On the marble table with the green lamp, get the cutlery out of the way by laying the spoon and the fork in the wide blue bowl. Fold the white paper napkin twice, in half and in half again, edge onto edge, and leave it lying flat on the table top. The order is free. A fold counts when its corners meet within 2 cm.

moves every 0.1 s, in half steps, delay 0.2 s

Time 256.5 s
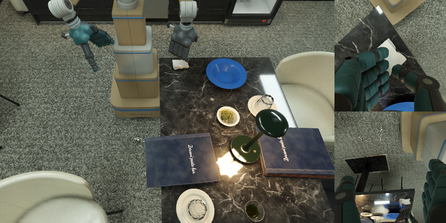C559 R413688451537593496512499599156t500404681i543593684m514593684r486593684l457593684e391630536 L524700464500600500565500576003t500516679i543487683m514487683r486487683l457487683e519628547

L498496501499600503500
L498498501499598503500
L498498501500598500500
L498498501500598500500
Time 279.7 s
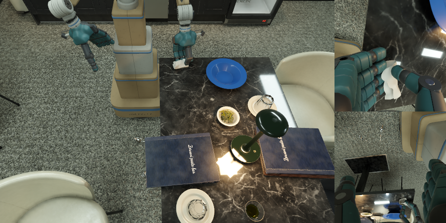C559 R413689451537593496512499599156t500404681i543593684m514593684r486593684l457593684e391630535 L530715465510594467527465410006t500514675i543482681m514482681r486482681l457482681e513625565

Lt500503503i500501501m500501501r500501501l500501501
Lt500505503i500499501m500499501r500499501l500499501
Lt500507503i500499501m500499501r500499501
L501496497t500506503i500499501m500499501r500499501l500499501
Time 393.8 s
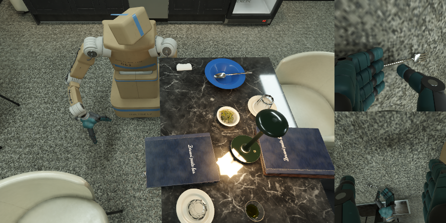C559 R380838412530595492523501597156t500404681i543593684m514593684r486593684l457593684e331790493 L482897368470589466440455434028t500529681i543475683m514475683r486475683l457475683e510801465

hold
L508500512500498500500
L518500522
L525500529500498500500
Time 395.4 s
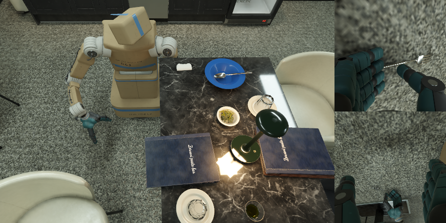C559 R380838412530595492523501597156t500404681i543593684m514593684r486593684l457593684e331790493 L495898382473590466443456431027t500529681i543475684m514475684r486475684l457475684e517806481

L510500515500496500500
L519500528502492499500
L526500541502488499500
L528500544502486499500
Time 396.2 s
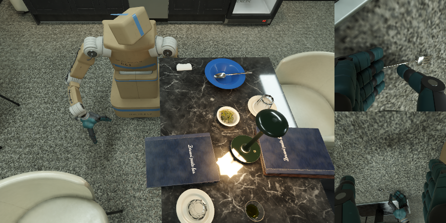C559 R380838412530595492523501597156t500404681i543593684m514593684r486593684l457593684e331790493 L502898392478591464451458424028t500529681i543475684m514475684r486475684l457475684e520807492

L520500550502494499500
L517498549502494499500
L515498550502494499500
L515498550500494500500
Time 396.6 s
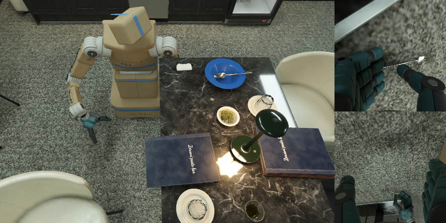C559 R380838412530595492523501597156t500404681i543593684m514593684r486593684l457593684e331790493 L506898402481591463456459420028t500529681i543474683m514474683r486474683l457474683e521808503

L514500549500494500500l500501500
L514500549502494499500
L515500550
L514498551503496501500
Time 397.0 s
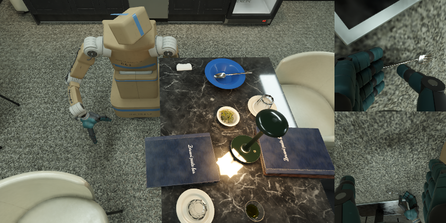C559 R380838412530595492523501597156t500404681i543593684m514593684r486593684l457593684e331790493 L509898413483591463460459418028t500529681i543474683m514474683r486474683l457474683e523807513

L515498550502494499500m500499501r500499501
L514498549502494499500
L511500544500494500500
L509500535500496500500
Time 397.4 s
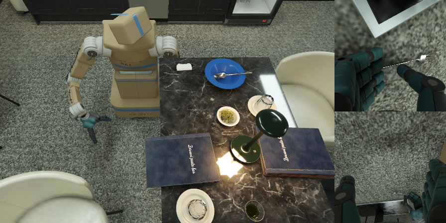C559 R380838412530595492523501597156t500404681i543593684m514593684r486593684l457593684e331790492 L513899423485592464462461416028t500529681i543474684m514474684r486474684l457474684e523805523

L506498523m500499500r500499500
hold
hold
hold
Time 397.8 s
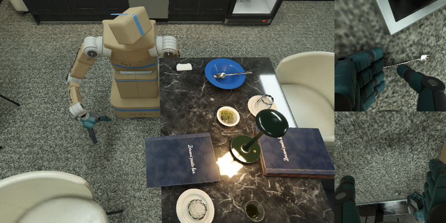C559 R380838412530595492523501597156t500404681i543593684m514593684r486593684l457593684e331790492 L515899430486592464464461415028t500529681i543475684m514475684r486475684l457475684e524803530

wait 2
L501500497
hold
L502500499
hold
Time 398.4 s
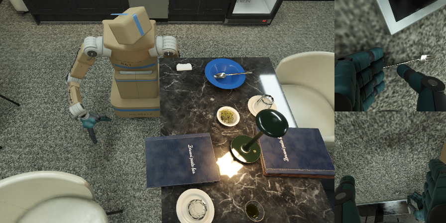C559 R380838412530595492523501597156t500404681i543593684m514593684r486593684l457593684e331790492 L515899430486592464464461415028t500529681i543475683m514475683r486475683l457475683e524803529

hold
L501486497502502499500t500505500i500494500m500493501r500493501l500494500
L498472494503504498500t500507500i500493500m500490500r500490500l500491500
L495464489503506498500m500493500r500493500l500494500
L494468487503510498500m500498500r500498500
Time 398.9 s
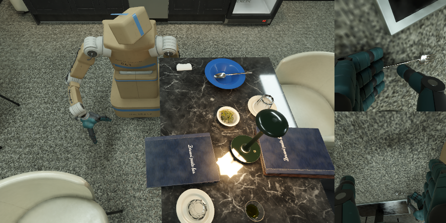C559 R380838412530595492523501597156t500404681i543593684m514593684r486593684l457593684e331790492 L515898429486592465464462415030t500529681i543473684m514473684r486473684l457473684e524803529

L494480485504518495500
L495490482504526495500
L492496478503532493500
L491498477504536492500
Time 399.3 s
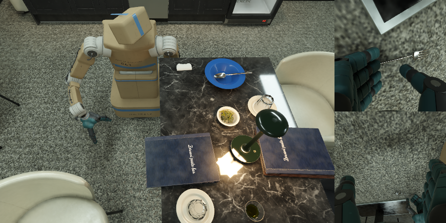C559 R380838412530595492523501597156t500404681i543593684m514593684r486593684l457593684e331790492 L513892427485594468456465417041t500535681i543467684m514467684r486467684l457467684e525804527

L492498474504536492500
L492498474504534492500
L492500474504534492500
L491500472504536492500
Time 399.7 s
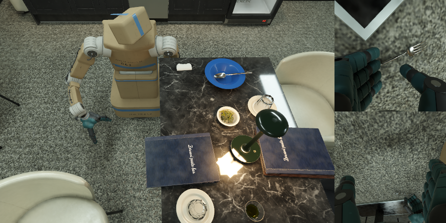C559 R380838412530595492523501597156t500404681i543593684m514593684r486593684l457593684e331790492 L512892422484595475434471431042t500535681i543467684m514467684r486467684l457467684e525806518

L491500472503536491500
L489500474503534491500
L490500475504534492500
L489498474504534492500
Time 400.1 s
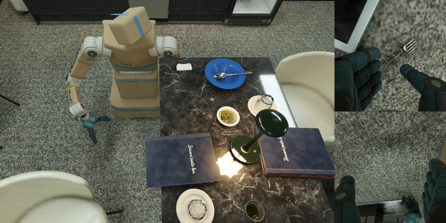C559 R380838412530595492523501597156t500404681i543593684m514593684r486593684l457593684e331790493 L510893416485597482416478451042t500535681i543467684m514467684r486467684l457467684e524807508

L490498475504534492500
L490498475503536493500
L492500474502536492500
L491500472503534491500
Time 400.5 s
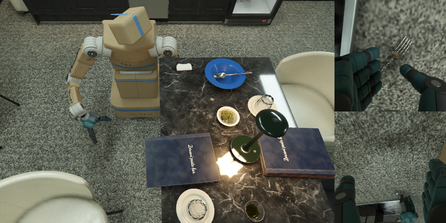C559 R380838412530595492523501597156t500404681i543593684m514593684r486593684l457593684e331790493 L507893411487599489405485474042t500535681i543467684m514467684r486467684l457467684e521808499

L489500474504534492500
L490498475504534492500
L490498475503534491500
L489498474503534491500
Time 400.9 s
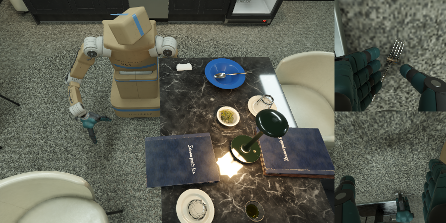C559 R380838412530595492523501597156t500404681i543593684m514593684r486593684l457593684e331790493 L505894405491599494400491500042t500535681i543467684m514467684r486467684l457467684e518807489

L491500477504534492500
L491500480503530493500
L493498483501522494500
L495498489501516497500
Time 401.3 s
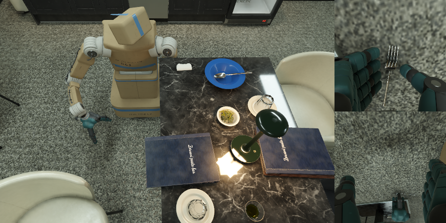C559 R380838412530595492523501597156t500404681i543593684m514593684r486593684l457593684e331790493 L503895400497600499403498526042t500535681i543467684m514467684r486467684l457467684e513806480

L498496494
hold
L500496500499500498500
L501498502
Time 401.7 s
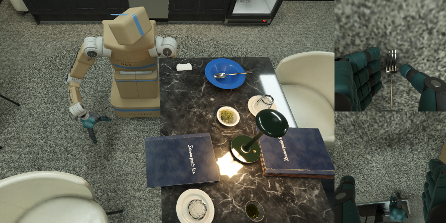C559 R380838412530595492523501597156t500404681i543593684m514593684r486593684l457593684e331790493 L502895397500600500408500538042t500535681i543467684m514467684r486467684l457467684e511805476

hold
L499498503
L497504507501500502500
L498512511
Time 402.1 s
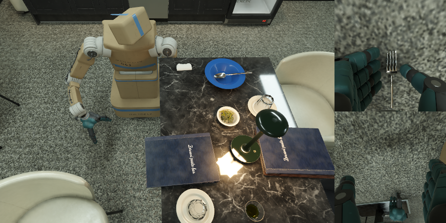C559 R380838412530595492523501597156t500404681i543593684m514593684r486593684l457593684e331790493 L502895397501600500408501538042t500535681i543467684m514467684r486467684l457467684e511805477

L500516510
L498516508
L498516504
L498514501
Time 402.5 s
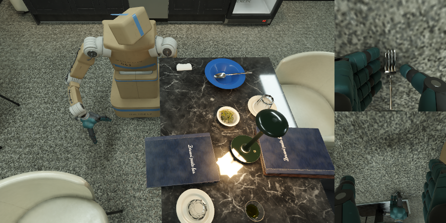C559 R380838412530595492523501597156t500404681i543593684m514593684r486593684l457593684e331790493 L502898399500600500408500538042t500535681i543467684m514467684r486467684l457467684e511805477

L500506500
L500500500
hold
hold
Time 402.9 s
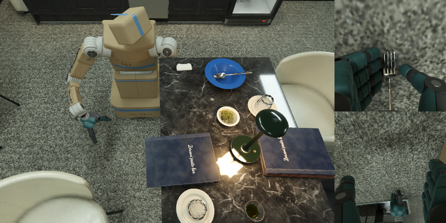C559 R380838412530595492523501597156t500404681i543593684m514593684r486593684l457593684e331790493 L502901399500600500408500538042t500535681i543467684m514467684r486467684l457467684e510805476

Lt500495500i500505500m500505500r500505500l500505500
hold
Li500505500m500505500r500505500l500505500
Lt500494500i500505500m500505500r500505500l500505500
Li500505500m500505500r500505500l500505500
Lt500494500i500505500m500505500r500505500l500505500
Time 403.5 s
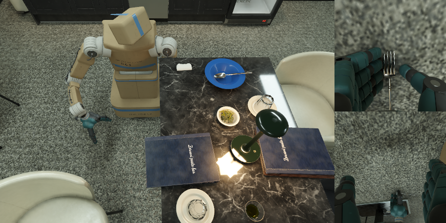C559 R380838412530595492523501597156t500404681i543593684m514593684r486593684l457593684e331790493 L501901399500600500408500538036t500534681i543472684m514472684r486472684l457472684e510805476

Lt500494500i500505500m500505500r500505500l500505500
Lt500493499i500505500m500505500r500505500l500505500
Lt500498499i500505500m500505500r500500499l500505500
Li500506500m500506500r500499500l500506500
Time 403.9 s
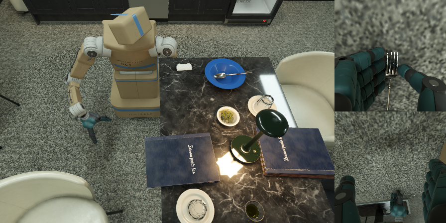C559 R380838412530595492523501597156t500404681i543593684m514593684r486593684l457593684e331790493 L501900399499600500408499538028t500532681i543477684m514477684r486477684l457477684e510805476

hold
Li500506500m500506500l500506500
Lt500498500i500506500m500506500l500506500
Lt500498499i500506499m500506499l500506499
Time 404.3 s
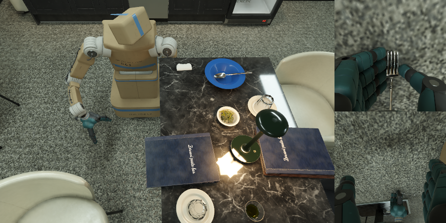C559 R380838412530595492523501597156t500404681i543593684m514593684r486593684l457593684e331790493 L501900399500600500408500538026t500533681i543481684m514481684r486481684l457481684e510805476

Li500507499m500507499l500507499
hold
Lt500498499
Lt500499499i500507499m500507499l500507499
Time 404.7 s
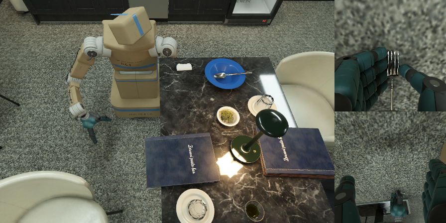C559 R380838412530595492523501597156t500404681i543593684m514593684r486593684l457593684e331790493 L502900399500600500408500538025t500534681i543482684m514482684r486482684l457482684e510805476

hold
hold
Lt500499500
Lt500499500
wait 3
Li500502499m500502499r500502499l500502499
Lt500491498i500505498m500505498r500505498l500505498
Lt500484495i500508497m500508497r500508497l500508497
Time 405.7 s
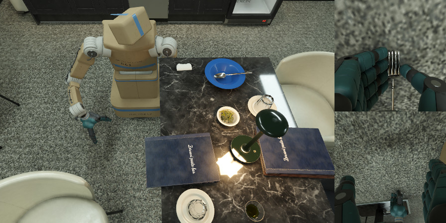C559 R380838412530595492523501597156t500404681i543593684m514593684r486593684l457593684e331790493 L502900398500600499408501538025t500535681i543484684m514484684r486484684l457484684e510805476

Lt500479493i500510496m500510496r500510496l500510496
Li500509497r500509497
Lt500486496i500506498m500506498l500506498
Lt500491498r500505499l500504499
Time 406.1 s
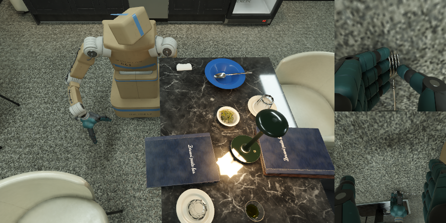C559 R380838412530595492523501597156t500404681i543593684m514593684r486593684l457593684e331790493 L502900398500600500408500538010t500526678i543490682m514490682r486490682l457490682e510805476

Li500505499m500505499
Ll500505499
hold
L499504506
L495504506
L491504508
L490504510t500490497i500506498m500506498r500506498l500505498
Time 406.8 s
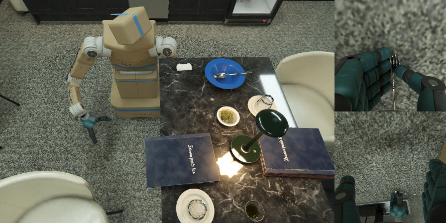C559 R380838412530595492523501597156t500404681i543593684m514593684r486593684l457593684e331790493 L502900398500600500408500538008t500525677i543491682m514491682r486491682l457491682e510805476

L487504509
L487506509
L488506511t500489497i500506498m500506498r500506498l500506498
L488506511
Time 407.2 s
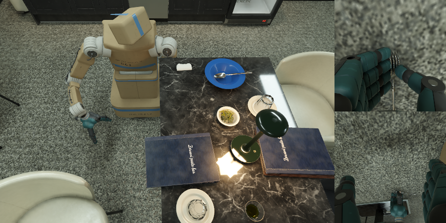C559 R380838412530595492523501597156t500404681i543593684m514593684r486593684l457593684e331790493 L500900399500600499408500538007t500524677i543491682m514491682r486491682l457491682e509805477

L490506510t500488497i500507498m500507498r500507498l500506498
hold
hold
hold
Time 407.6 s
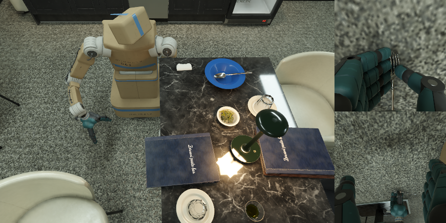C559 R380838412530595492523501597156t500404681i543593684m514593684r486593684l457593684e331790493 L499900399500600499408500538006t500523678i543491682m514491682r486491682l457491682e508805478

L498504504t500491497i500505498m500505498r500505498l500504498
L501500502t500497499i500502499m500502499r500502499l500501499
Lt500501500i500499500m500499500r500499500l500499500
L498500501t500501500i500498500m500498500r500498500l500498500
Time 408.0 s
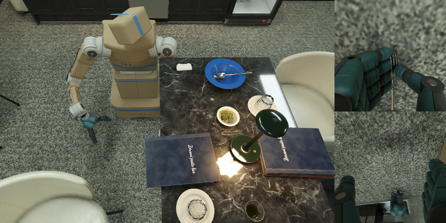C559 R380838412530595492523501597156t500404681i543593684m514593684r486593684l457593684e331790493 L498900399500600499407500538006t500523678i543492682m514492682r486492683l457492682e508805478

L496500498t500502500i500498500m500498500r500498500l500498500
L491500494t500503500i500498500m500498500r500498500l500498500
L489498491t500508501i500492500m500493500r500492500l500493500
L490496492t500517502i500482500m500486500r500482500l500486500
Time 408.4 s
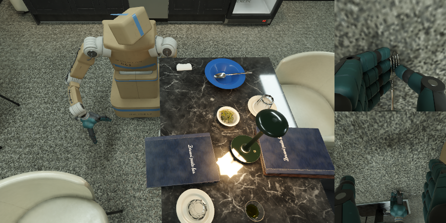C559 R380838412530595492523501597156t500404681i543593684m514593684r486593684l457593684e331790493 L498900399500600500408500538009t500525678i543489683m514489683r486489683l457489683e508805477

R498496501 L492496496t500519502i500485500m500486500r500485500l500485500
Lt500511502i500486501m500486501r500486501l500486501
L500496500t500504501
Lt500498500
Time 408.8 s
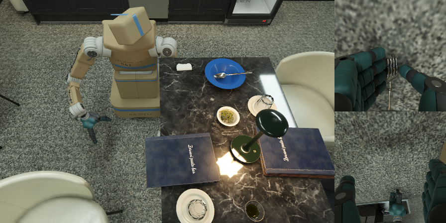C559 R380838412530595492523501597156t500404681i543593684m514593684r486593684l457593684e331790493 L496900397500600500408500538034t500537679i543476683m514476683r486476683l457476683e507805475

Lt500496500
Lt500495500i500499500m500499500r500499500l500499500
L501498502499500503500
L498498501501502504500t500497500
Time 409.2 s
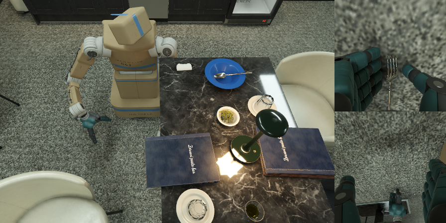C559 R380838412530595492523501597156t500404681i543593684m514593684r486593684l457593684e330790493 L496900397500600500408500538045t500540680i543469684m514469684r486469684l457469684e507805475

L498500501502502506500
L500500500503502508500
hold
hold
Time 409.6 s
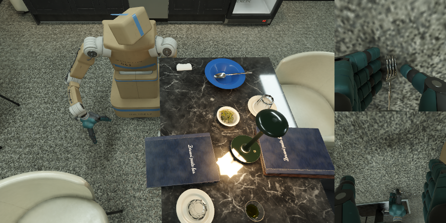C559 R380838412530595492523501597156t500404681i543593684m514593684r486593684l457593684e330790493 L496900397497600501408497539042t500536680i543468684m514468684r486468684l457468684e508804474

hold
Lt500495500i500505500m500505500r500505500l500505500
hold
Li500505500m500505500r500505500l500505500
Lt500495500i500505500m500505500r500505500l500505500
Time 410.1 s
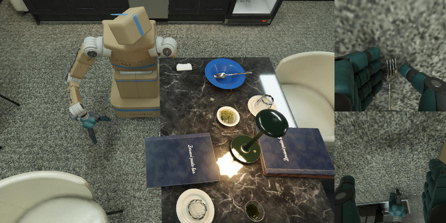C559 R380838412530595492523501597156t500404681i543593684m514593684r486593684l457593684e330790493 L496900397495600501408495539038t500534680i543470684m514470684r486470684l457470684e509804474

Lt500495500i500506500m500505500r500505500l500505500
Li500506500m500506500r500506500l500506500
Lt500496500i500506500m500506500r500506500l500506500
Lt500496500i500506500m500506500r500506500l500506500
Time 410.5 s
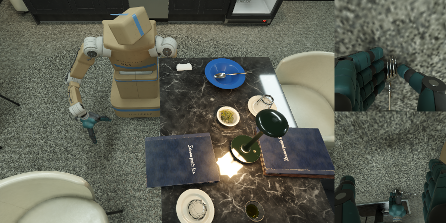C559 R380838412530595492523501597156t500404681i543593684m514593684r486593684l457593684e330790493 L496900397496600501408495539027t500529680i543476684m514476684r486476684l457476684e509804473

Lt500496501i500506500m500506500r500506500l500506500
L498498501t500496501i500506500m500506500r500506500l500506500
Lt500501500i500506500m500506500r500506500l500501500
Li500506500m500506500r500506500
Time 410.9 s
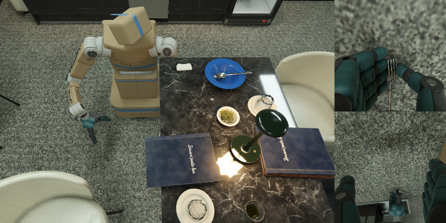C559 R380838412530595492523501597156t500404681i543593684m514593684r486593684l457593684e330790493 L496900397495600502408495539017t500526681i543482684m514482684r486482684l457482684e509804474

Li500506499m500506499r500506499
Li500506499m500506499r500506499
Li500506500m500506500r500506500
Lt500495499i500502499m500502499r500502499l500502499
